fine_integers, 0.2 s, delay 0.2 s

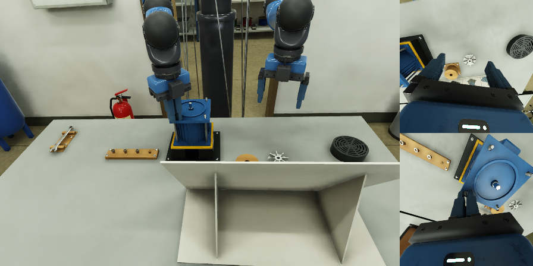R 517 -120 163, 0 0 -100, -59 81 0, 9. L 460 171 169, 0 0 -100, 34 94 0, 94. Camera 1042 -4 525, -78 -7 -63, -5 100 -6
51740,-12003,16280,9711,-29874,-30,894,45974,17135,16896,-5382,-30947,21,9400

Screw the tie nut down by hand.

51922,-12289,16348,4972,-31019,-55,898,45960,17093,16907,-5383,-30947,15,9400
